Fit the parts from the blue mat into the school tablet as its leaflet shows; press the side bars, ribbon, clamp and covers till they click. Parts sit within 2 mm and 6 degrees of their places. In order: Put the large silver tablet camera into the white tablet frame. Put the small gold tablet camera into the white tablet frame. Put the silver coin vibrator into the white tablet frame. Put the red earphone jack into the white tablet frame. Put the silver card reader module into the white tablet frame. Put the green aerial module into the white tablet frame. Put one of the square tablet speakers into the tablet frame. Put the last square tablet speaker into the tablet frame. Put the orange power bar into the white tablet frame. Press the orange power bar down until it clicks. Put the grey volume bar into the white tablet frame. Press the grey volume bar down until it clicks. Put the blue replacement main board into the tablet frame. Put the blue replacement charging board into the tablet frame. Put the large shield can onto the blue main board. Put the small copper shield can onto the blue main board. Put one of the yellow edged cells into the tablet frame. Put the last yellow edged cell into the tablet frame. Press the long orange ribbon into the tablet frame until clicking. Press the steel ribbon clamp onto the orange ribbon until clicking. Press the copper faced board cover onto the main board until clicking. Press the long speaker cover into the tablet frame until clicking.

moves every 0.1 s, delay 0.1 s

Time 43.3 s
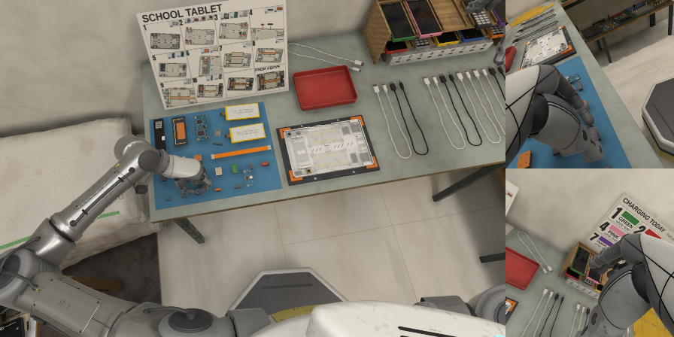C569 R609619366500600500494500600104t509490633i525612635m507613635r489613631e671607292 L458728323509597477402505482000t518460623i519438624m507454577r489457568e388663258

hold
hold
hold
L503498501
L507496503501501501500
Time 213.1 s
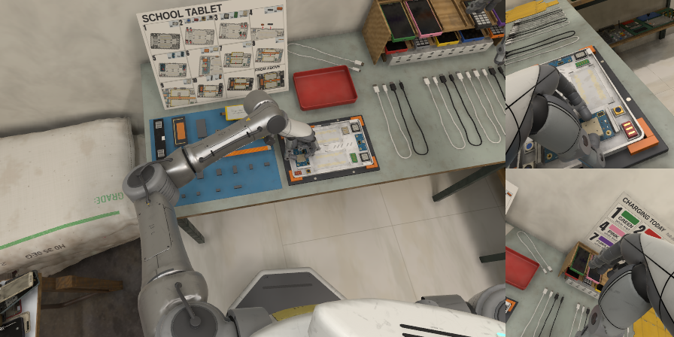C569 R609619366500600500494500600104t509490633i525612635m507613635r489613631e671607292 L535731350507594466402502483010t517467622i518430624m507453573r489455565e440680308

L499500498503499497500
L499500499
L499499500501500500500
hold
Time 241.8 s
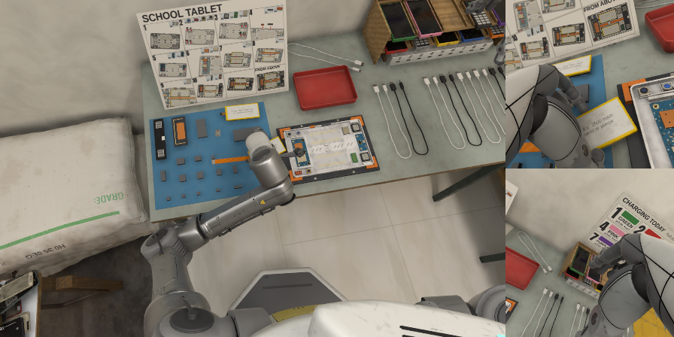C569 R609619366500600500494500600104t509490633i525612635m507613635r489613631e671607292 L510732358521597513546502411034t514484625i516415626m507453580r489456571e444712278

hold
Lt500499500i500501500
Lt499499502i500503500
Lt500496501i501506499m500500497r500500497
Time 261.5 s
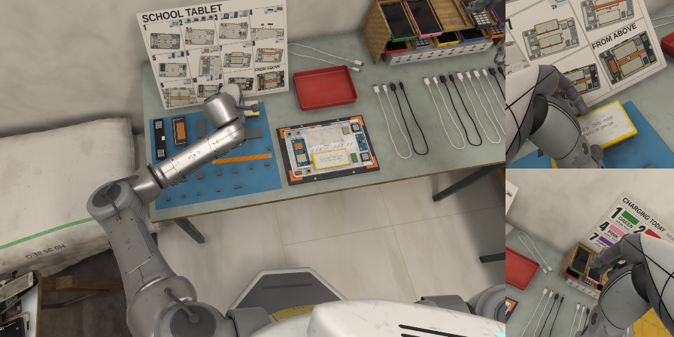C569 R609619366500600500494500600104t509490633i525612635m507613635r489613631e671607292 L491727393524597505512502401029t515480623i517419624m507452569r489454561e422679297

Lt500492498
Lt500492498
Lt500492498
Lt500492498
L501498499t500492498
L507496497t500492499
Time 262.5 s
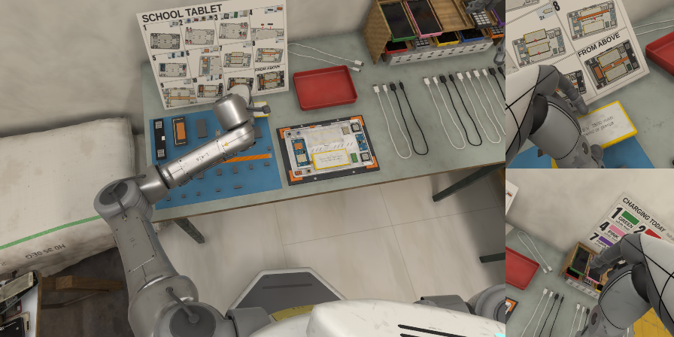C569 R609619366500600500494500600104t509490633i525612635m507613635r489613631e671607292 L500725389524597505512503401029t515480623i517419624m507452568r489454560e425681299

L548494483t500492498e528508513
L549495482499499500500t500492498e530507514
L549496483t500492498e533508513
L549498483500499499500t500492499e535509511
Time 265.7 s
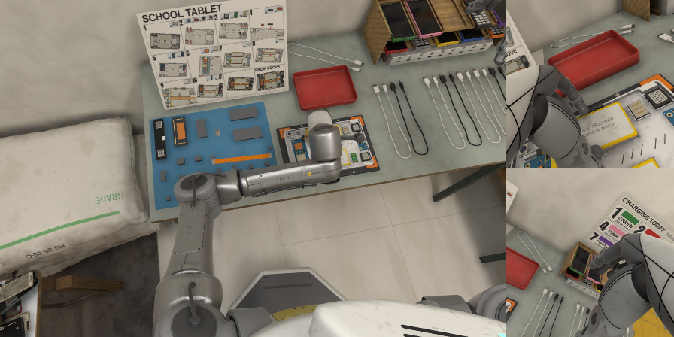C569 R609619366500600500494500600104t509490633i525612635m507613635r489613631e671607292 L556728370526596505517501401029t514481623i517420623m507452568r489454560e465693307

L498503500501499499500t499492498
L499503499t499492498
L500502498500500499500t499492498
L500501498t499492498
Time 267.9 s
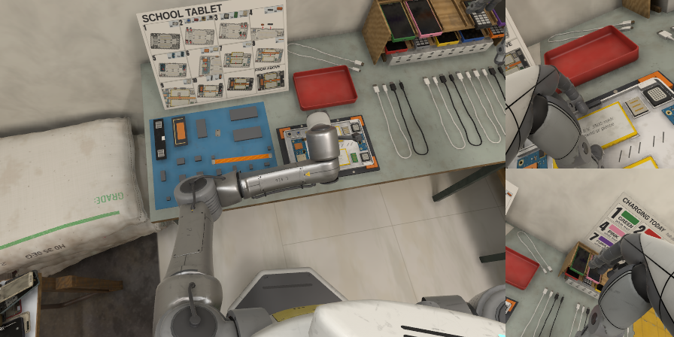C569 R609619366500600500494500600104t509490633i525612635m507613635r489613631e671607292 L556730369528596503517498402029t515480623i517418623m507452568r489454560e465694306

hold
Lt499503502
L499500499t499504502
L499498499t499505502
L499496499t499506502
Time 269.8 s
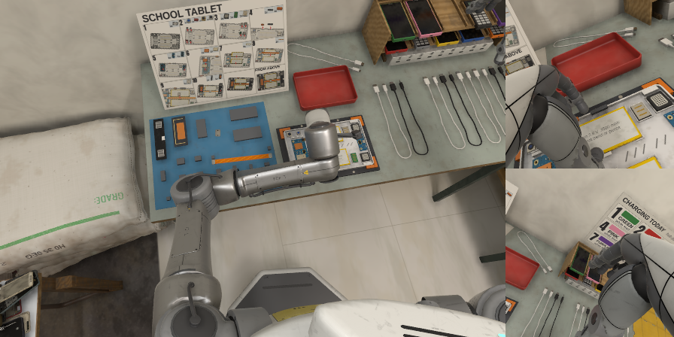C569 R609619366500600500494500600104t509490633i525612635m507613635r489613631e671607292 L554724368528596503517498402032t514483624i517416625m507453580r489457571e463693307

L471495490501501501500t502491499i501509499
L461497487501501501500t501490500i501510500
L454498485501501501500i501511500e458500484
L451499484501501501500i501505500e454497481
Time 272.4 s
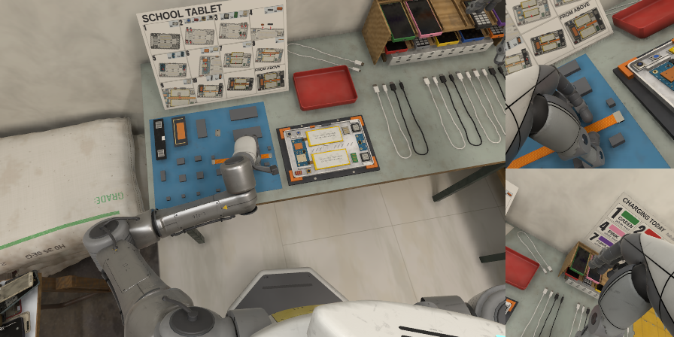C569 R609619366500600500494500600104t509490633i525612635m507613635r489613631e671607292 L503734353524597508512505401006t517465622i519433624m507453580r489457571e416693279

hold
Lt500497500i500504500
Lt500496500i500505500
Li501505500
Lt501496500i501506500
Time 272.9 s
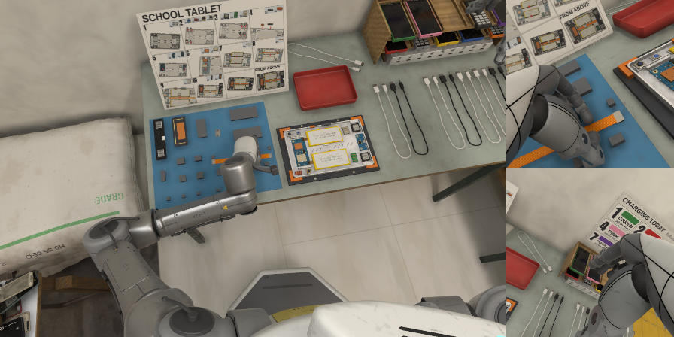C569 R609619366500600500494500600104t509490633i525612635m507613635r489613631e671607292 L503734353524597508512505401003t517463622i519436624m507453580r489457571e416693279

Lt501496500
Lt501496500i500506499
Lt500498499i500503498m500500499r500500499
Lt500498499m500500497r500500497
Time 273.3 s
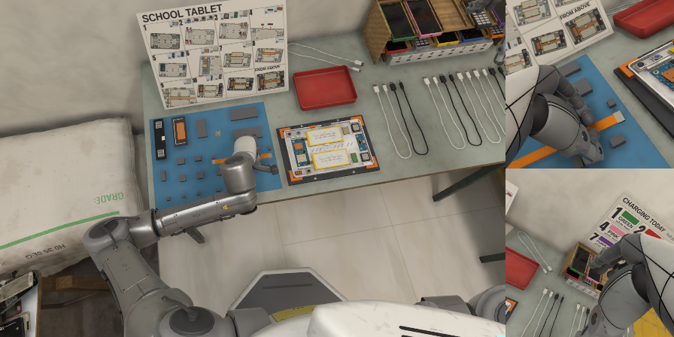C569 R609619366500600500494500600104t509490633i525612635m507613635r489613631e671607292 L503734353524597508512505401000t518461623i519439625m507453580r489457571e416692279

Lm500500496
Lr500500497
L499499499m500500497r500499497
hold
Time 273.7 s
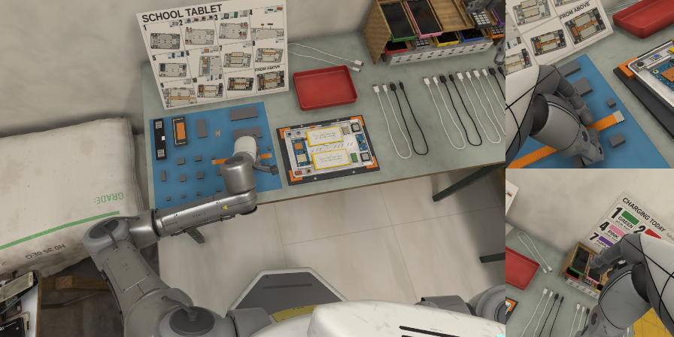C569 R609619366500600500494500600104t509490633i525612635m507613635r489613631e671607292 L503734353523597508512505401000t518461622i519439624m507453576r489456568e416693279

L500498499
L500496499
L500494499
L499492499
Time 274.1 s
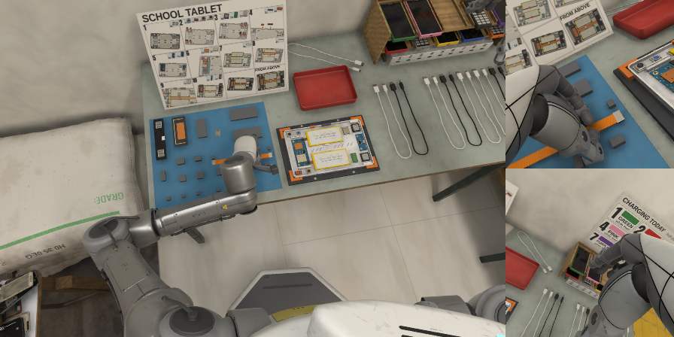C569 R609619366500600500494500600104t509490633i525612635m507613635r489613631e671607292 L503734353524597508511505401000t518461622i519439624m507453575r489456566e416692279

L499489499m500500499r500500499
L500488499t500497499i500503499
L500488499
L499491499
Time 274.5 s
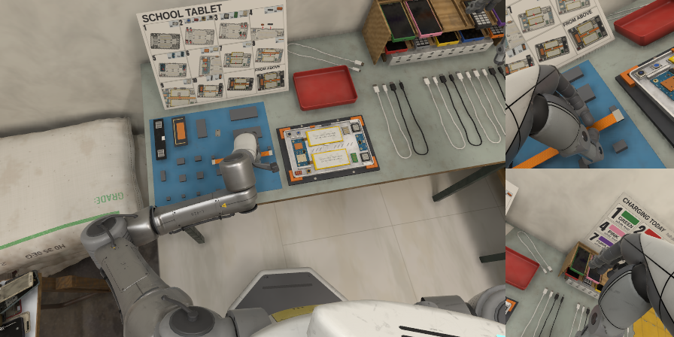C569 R609619366500600500494500600104t509490633i525612635m507613635r489613631e671607292 L503729353524597508511505401000t518461622i519440624m507453574r489456565e416691281

L500495499
L500498499
hold
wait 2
L508496500
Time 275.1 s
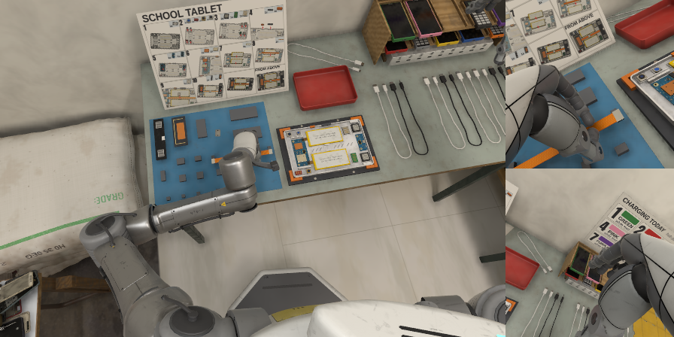C569 R609619366500600500494500600104t509490633i525612635m507613635r489613631e671607292 L503728353524597508512505401000t518461622i519440624m507453574r489456565e415690281

L518493502500499501500
L530493504500499502500e527504525
L541493505500499502500e536505530
L548494507500499502500e544507531
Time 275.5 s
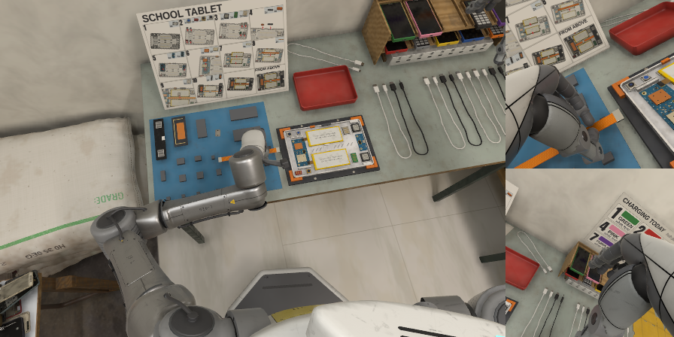C569 R609619366500600500494500600104t509490633i525612635m507613635r489613631e671607292 L510726354522597508512505401000t518461622i519440624m507453574r489456565e422691287

L551495507500500502500e549506530
L552496506500500502500e551504528
L552496506500499502500e552502525
L552497507501499502500e553500521
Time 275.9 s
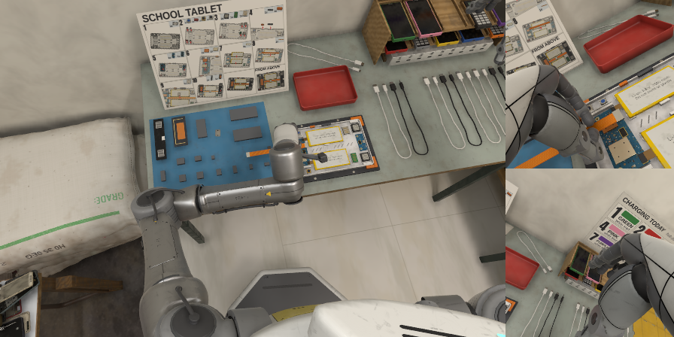C569 R609619366500600500494500600104t509490633i525612635m507613635r489613631e671607292 L532724357519598508513505401000t518460622i519440624m507453574r489456565e443694299

L552499507501499502500e553497518
L551501506e552496515
L549502506500499501500e550495511
L542504505500499502500e544495507
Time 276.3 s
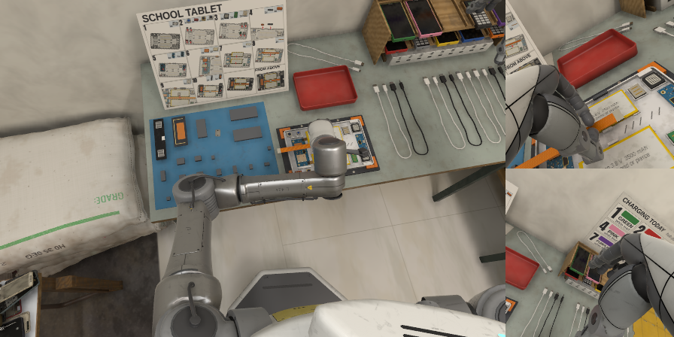C569 R609619366500600500494500600104t509490633i525612635m507613635r489613631e671607292 L556724360516598508514506401000t518460622i519440624m507453574r489456565e467693307

L533506504e536495504
L522508502
L512508501501500500500
L504506500
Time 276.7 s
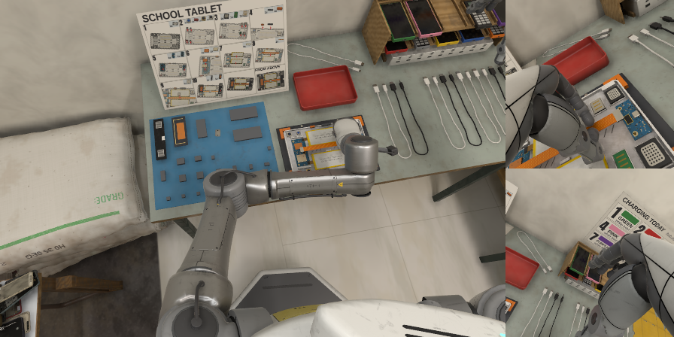C569 R609619366500600500494500600104t509490633i525612635m507613635r489613631e671607292 L571727362513599508515506401000t518460622i519440624m507453574r489456565e483691309

L500503500
hold
hold
hold
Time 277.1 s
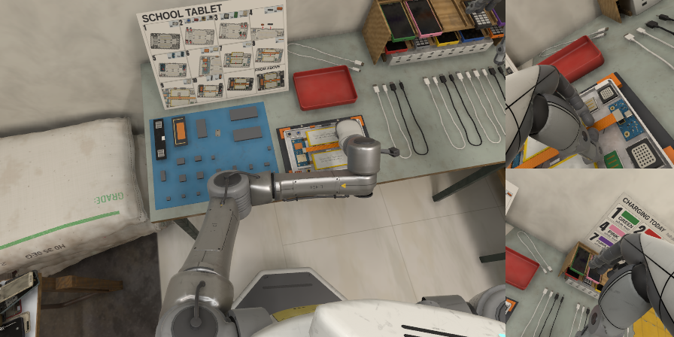C569 R609619366500600500494500600104t509490633i525612635m507613635r489613631e671607292 L573729362513599508515506401000t518460622i519440624m507453574r489456565e485692308

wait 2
L499500499
L499501499500501499500
L499502499
L499502499
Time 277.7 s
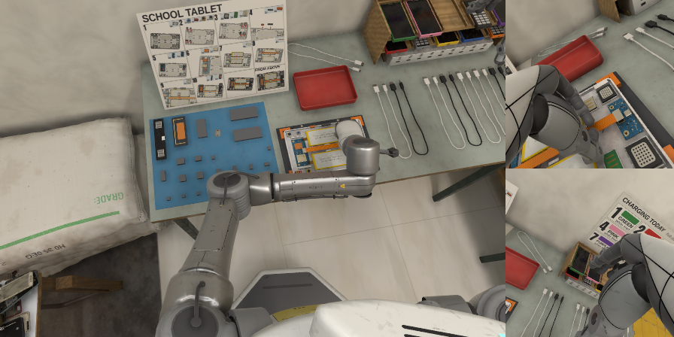C569 R609619366500600500494500600104t509490633i525612635m507613635r489613631e671607292 L573730362514599508514506401000t518460622i519440624m507453574r489456565e484692308

L499501499
L499501499
L499501499
L499501499
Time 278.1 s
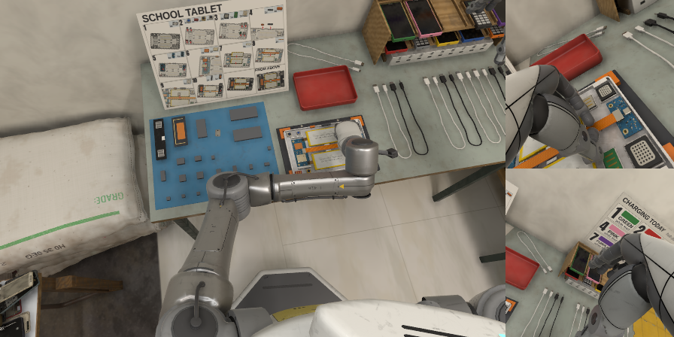C569 R609619366500600500494500600104t509490633i525612635m507613635r489613631e671607292 L573731362514599508514506401000t518460622i519440624m507453574r489456565e484693308

L499501499
L499502499
hold
hold
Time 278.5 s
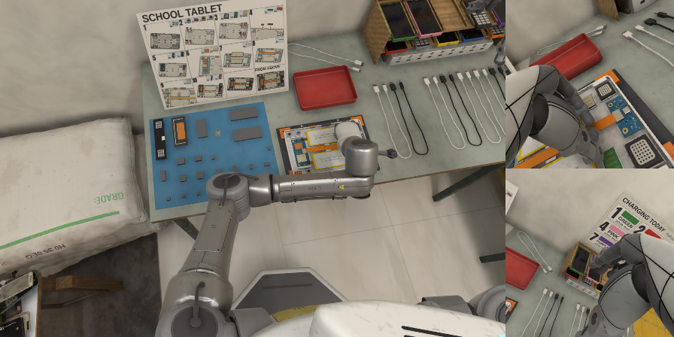C569 R609619366500600500494500600104t509490633i525612635m507613635r489613631e671607292 L573731362514599508514506401000t518460622i519440624m507453574r489456565e484693308

hold
Lr500500501
Lt500501500i500498500m500500502r500500503
Lt499505500i499494500m500500505r500501505
Lt499506500i499492500m500500506r500501505
Lt499507501i499492501m500501503
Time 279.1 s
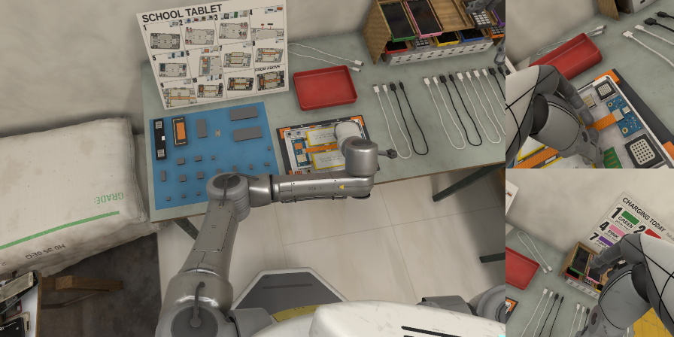C569 R609619366500600500494500600104t509490633i525612635m507613635r489613631e671607292 L573732362514599508514506401001t518462622i519437623m507453577r489456569e484693307

Li499497500m499500502
L499497499t500501500
L499495499i500501500m500499501
L499492499
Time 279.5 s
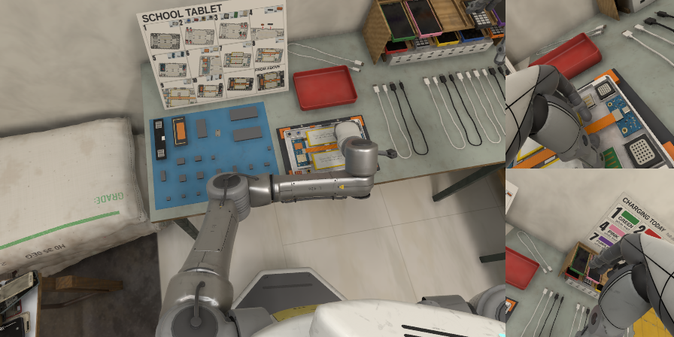C569 R609619366500600500494500600104t509490633i525612635m507613635r489613631e671607292 L573731362514599508514506401008t517467622i518431624m506453580r489457571e484693307

L498490499
L496489498
L494489496
L494491496
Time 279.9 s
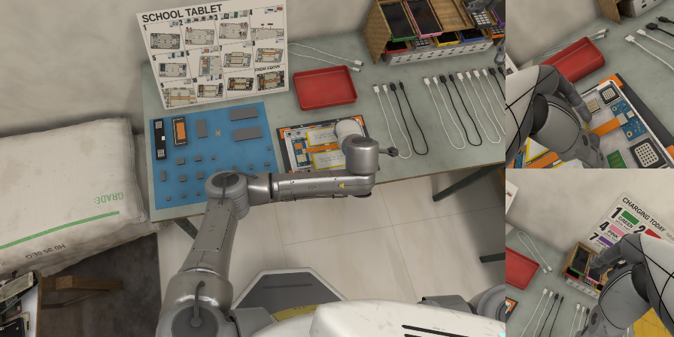C569 R609619366500600500494500600104t509490633i525612635m507613635r489613631e671607292 L572727362514599508514506401008t517467622i518432624m507453580r489457571e483692308

L497494498
hold
L500498499
hold
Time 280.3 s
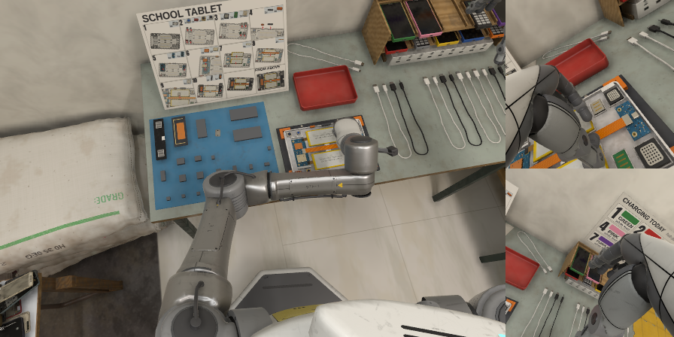C569 R609619366500600500494500600104t509490633i525612635m507613635r489613631e671607292 L571726361514599508514506401008t517467622i518432624m507453580r489457571e482692308

hold
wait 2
L491497499t500503500i500496500e492497503
L481495501500501500500t499504500
L468495503500501499500
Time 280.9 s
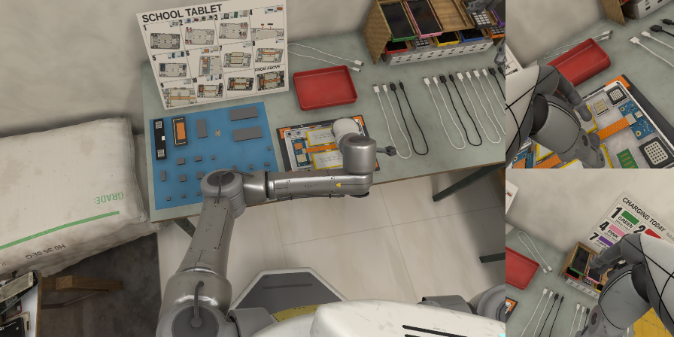C569 R609619366500600500494500600104t509490633i525612635m507613635r489613631e671607292 L569725361514599508514506401010t517468622i518430624m507453580r489457571e481691309

L458497503500502498500
L451497504e453500494
L448498505500502499500e451496493
L447499505e451496490
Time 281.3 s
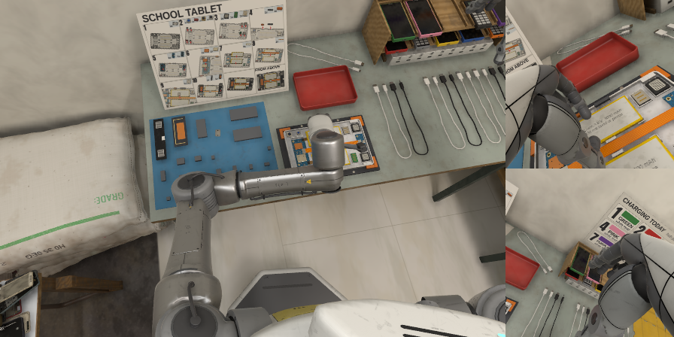C569 R609619366500600500494500600104t509490633i525612635m507613635r489613631e671607292 L550723364516598508512506401014t516471622i518428624m507453581r489457571e464692308

L447499505499502499500e452495487
L447499505499502499500e453494484
L447499505500501499500e455492482
L446500504500501499500e456490481
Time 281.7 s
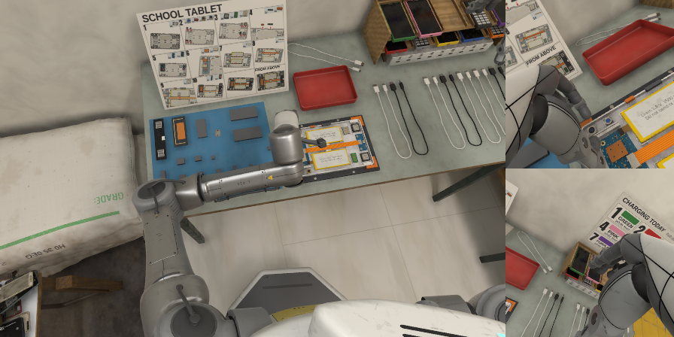C569 R609619366500600500494500600104t509490633i525612635m507613635r489613631e671607292 L527724367518598507509505401014t516471622i518428624m507453581r489457571e442690302

L447500505500502498500e457488480
L447501505500502498500e460487478
L447500505500502499500e463485478
L447501504500502499500e465484478
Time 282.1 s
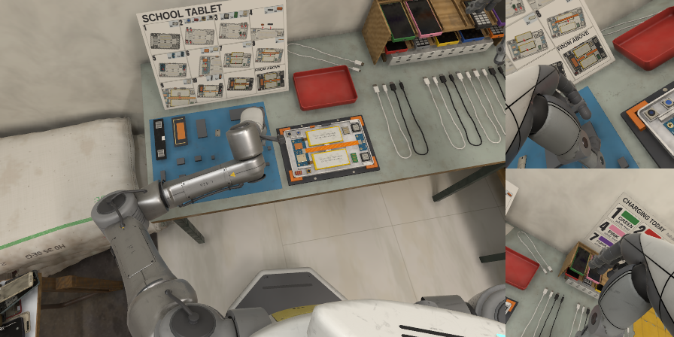C569 R609619366500600500494500600104t509490633i525612635m507613635r489613631e671607292 L504724370520598506506505400014t516471622i518428624m507453581r489457571e422685293

L447502505e468484478
L448503505500501498500
L452503504500502498500
L459504503500502499500
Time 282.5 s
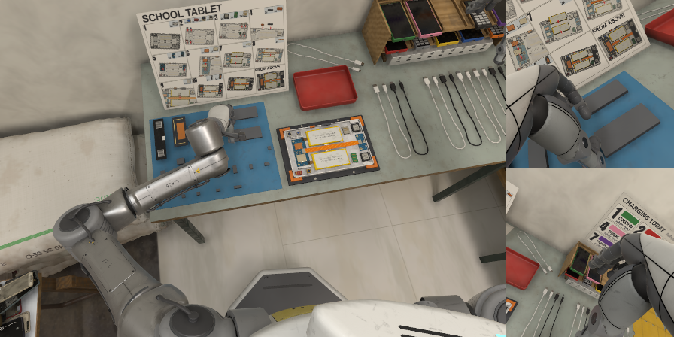C569 R609619366500600500494500600104t509490633i525612635m507613635r489613631e671607292 L481725373523597505504505400014t516471622i518428624m507453581r489457571e408678283

L468504503500501499500
L478505502500501499500
L487505501
L494502500
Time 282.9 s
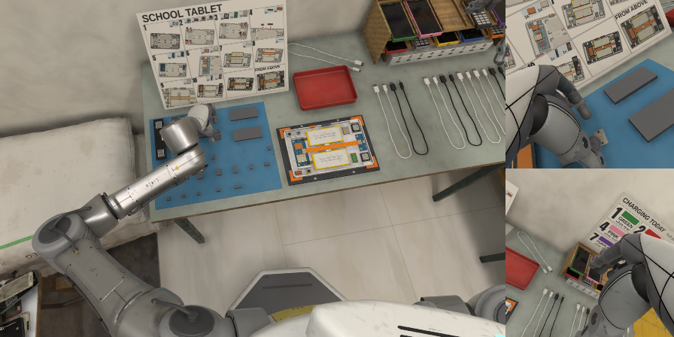C569 R609619366500600500494500600104t509490633i525612635m507613635r489613631e671607292 L469728375524597505501504400014t516471622i518428624m507453581r489457571e401673277

hold
hold
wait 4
L501500499
hold
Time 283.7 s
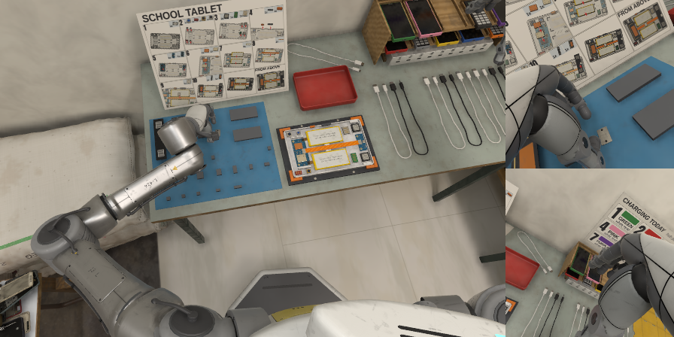C569 R609619366500600500494500600104t509490633i525612635m507613635r489613631e671607292 L468728375524597505501505400014t516471622i518428624m507453581r489457571e401673277

hold
hold
L503504499
L506510499
L505512498
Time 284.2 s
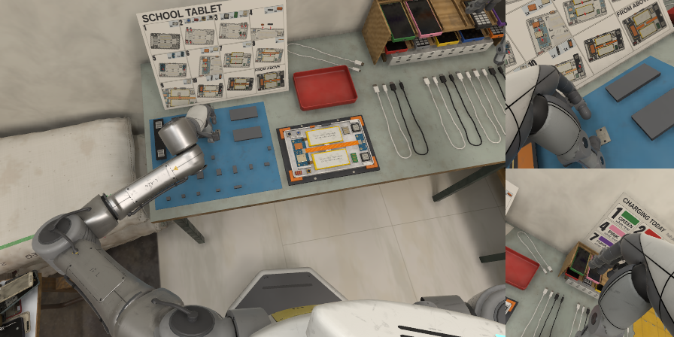C569 R609619366500600500494500600104t509490633i525612635m507613635r489613631e671607292 L469729375524597505501505400014t516471622i518428624m507453581r489457571e401674277

L503511498500501500500
L502508499
L501505499e502501502
hold
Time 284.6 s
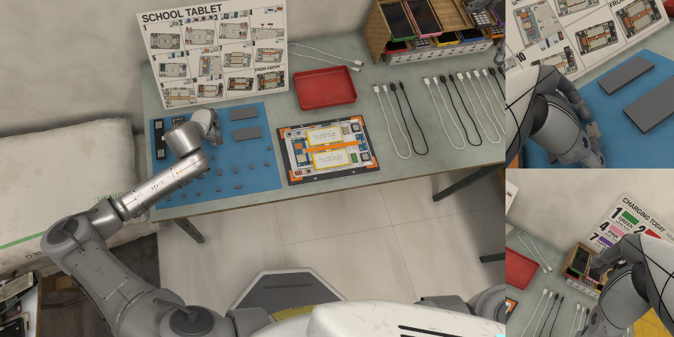C569 R609619366500600500494500600104t509490633i525612635m507613635r489613631e671607292 L470734375524597504500504400014t516471622i518428624m507453581r489457571e403677277

hold
Lt500500501
Lt500497501i500504500
Lt500496501i500505500
Lt501495500i500505500
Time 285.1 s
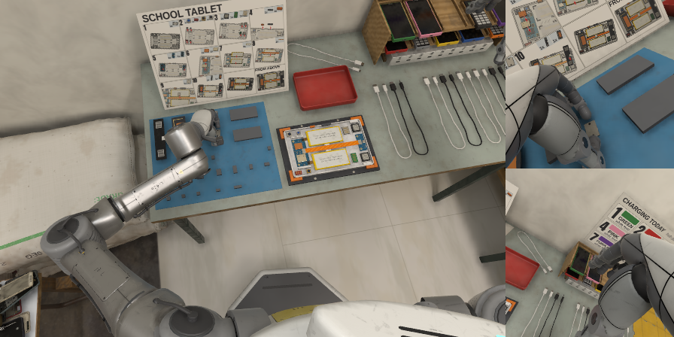C569 R609619366500600500494500600104t509490633i525612635m507613635r489613631e671607292 L470734374524597504500504400013t516470622i518429624m507453581r489457571e403677277

Lt501495500i501506500
Lt501495500i501505500
Lt500499500i500501499
L500501499t500496499i500504498m500500498r500500499
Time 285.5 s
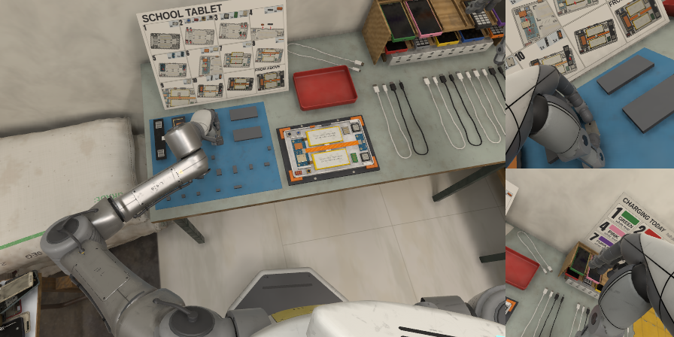C569 R609619366500600500494500600104t509490633i525612635m507613635r489613631e671607292 L470734374524597504500505400007t517467622i519434625m507453580r489457571e403677277

Lt500495498i500505497m500500496r500500497
Li501505498
Lm500500497r500500497
Lm500500497r500500497
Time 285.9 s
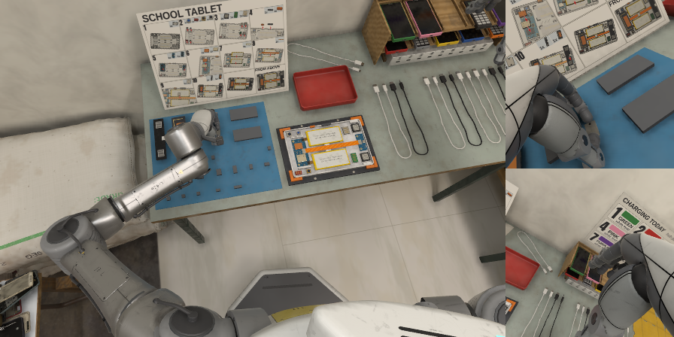C569 R609619366500600500494500600104t509490633i525612635m507613635r489613631e671607292 L470734374524597504500504400008t517467622i518434624m507453577r489457569e403677277

Lm500500497r500500497
hold
Lm500500497r500499498
L500500499
L500499499
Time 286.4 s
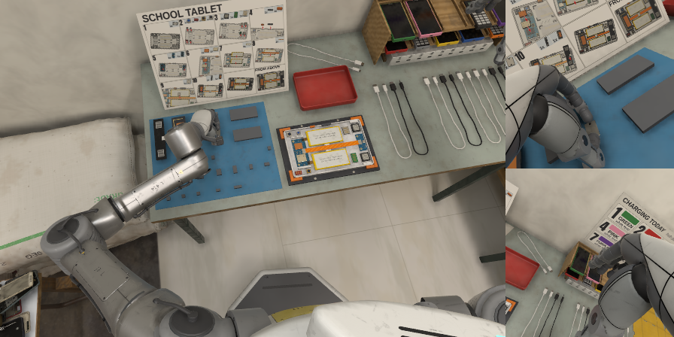C569 R609619366500600500494500600104t509490633i525612635m507613635r489613631e671607292 L470734374524597505500505400008t517467622i519434624m507453573r489456565e403677277

Lm500499499r500499498
L500497499
L500494499t500496499i500504498r500499500
L500491499m500501501r500500502
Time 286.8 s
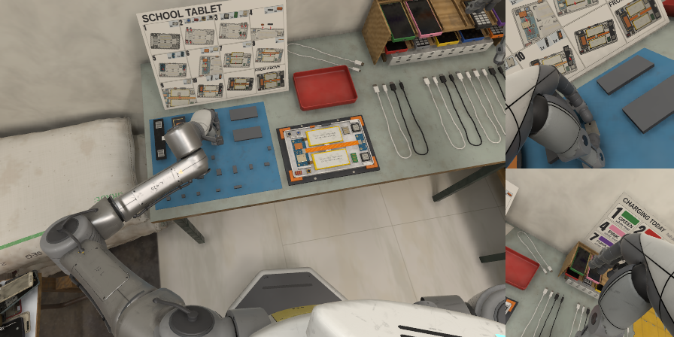C569 R609619366500600500494500600104t509490633i525612635m507613635r489613631e671607292 L470734374524597504500504400008t517467622i519434624m507452571r489455563e403677277

L500489499m500501502
L499488499
L499488499
L500490499
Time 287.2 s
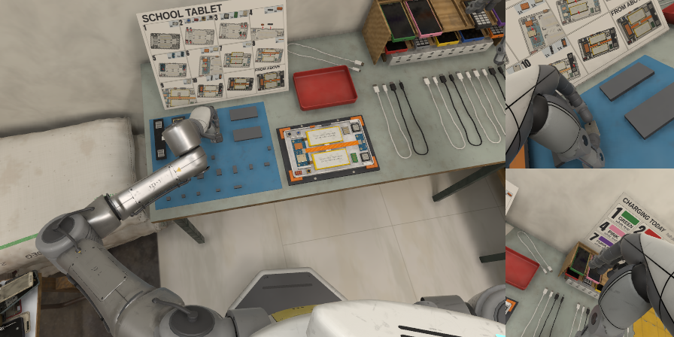C569 R609619366500600500494500600104t509490633i525612635m507613635r489613631e671607292 L470729374524597505500505400008t517467622i518433624m507453573r489455565e402675277

hold
hold
hold
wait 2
L509496498500499500500
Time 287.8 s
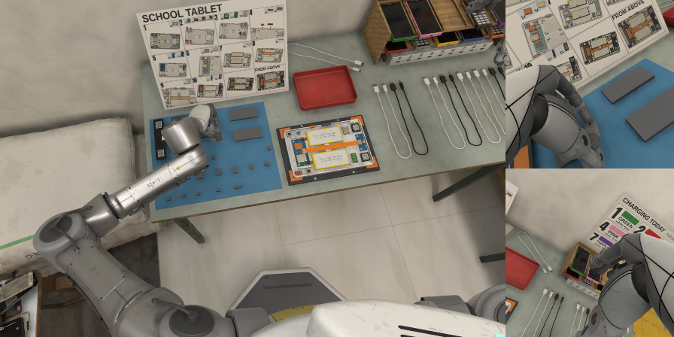C569 R609619366500600500494500600104t509490633i525612635m507613635r489613631e671607292 L470728374524597504500504400008t517467622i518433624m507453573r489455565e401673278

L520493496500498500500
L533493494500498500500
L543494493500498500500e520514518
L551495492500497500500e526516522
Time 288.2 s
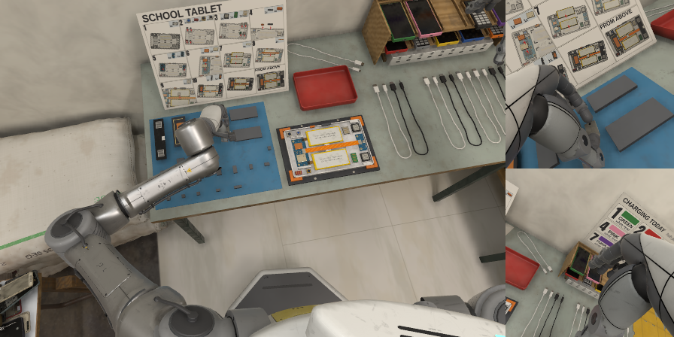C569 R609619366500600500494500600104t509490633i525612635m507613635r489613631e671607292 L481726373524597505503504400008t517467622i518434624m507453573r489455565e405677280

L554495491499497499500
L555496491499497499500
L556497490500498500500
L556497490500498500500t501495499e541516524
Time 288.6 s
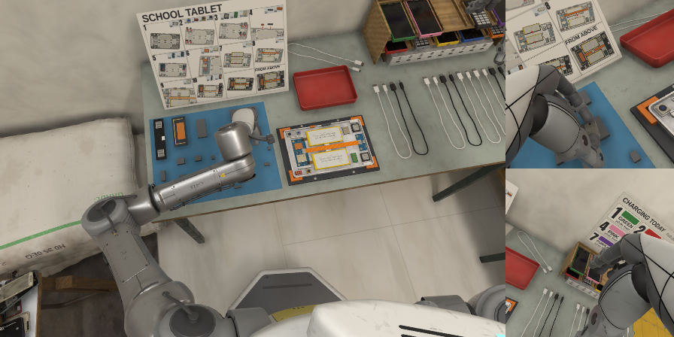C569 R609619366500600500494500600104t509490633i525612635m507613635r489613631e671607292 L505724369525597505508503400008t517467622i518434624m507453573r489455565e418685289

L555498490500497500500i501505498m500500499r500500499e543513523
L554499491500497500500e546513520
L554500491500498500500m500499498e548512518
L554501491500498499500r500500499e548511516
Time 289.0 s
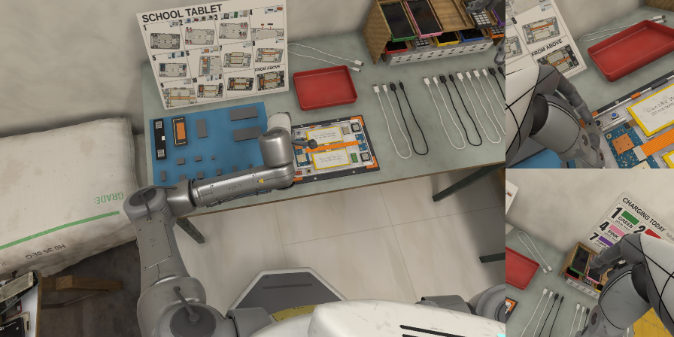C569 R609619366500600500494500600104t509490633i525612635m507613635r489613631e671607292 L529724364525597506512503401008t517467622i518434624m507453572r489455564e437691298

L552503491500497499500e548509513
L545505491500497500500e544507509
L537506493500498500500e537506505
L525508495500499499500e526505502
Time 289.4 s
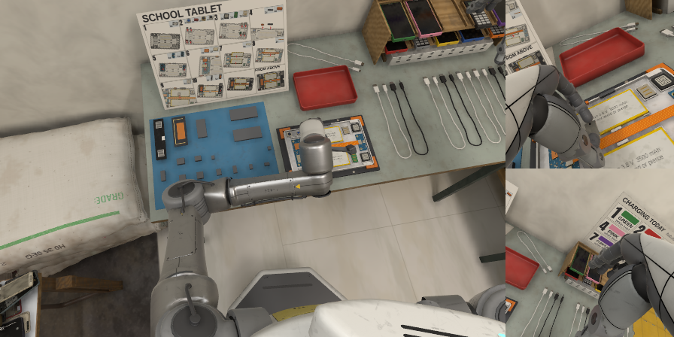C569 R609619366500600500494500600104t509490633i525612635m507613635r489613631e671607292 L551726361525597507516503401008t517467622i518434624m507452571r489455563e458695304

L515508496500499499500
L506505497t501496499i501504499
L501502499m500501501r500500501
L499501499i500503499m500501502
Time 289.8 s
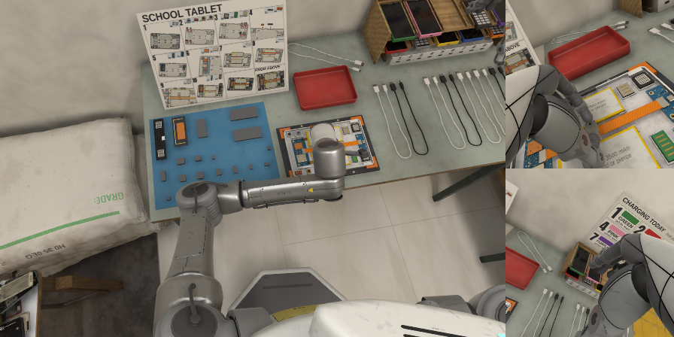C569 R609619366500600500494500600104t509490633i525612635m507613635r489613631e671607292 L557729360525597507517503401008t517467622i519434624m507452571r489455563e465697303

Lr500500502
hold
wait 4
L498499499
hold
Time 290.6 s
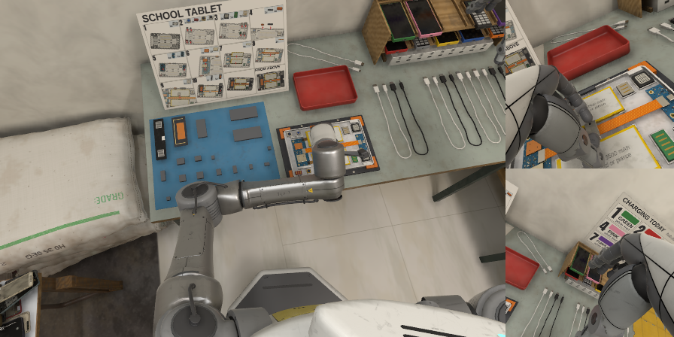C569 R609619366500600500494500600104t509490633i525612635m507613635r489613631e671607292 L557729360525597507517503401007t517467622i518433624m507453573r489455565e465698303

hold
hold
L499499498501499499500
L499500498
L499501498501499500500
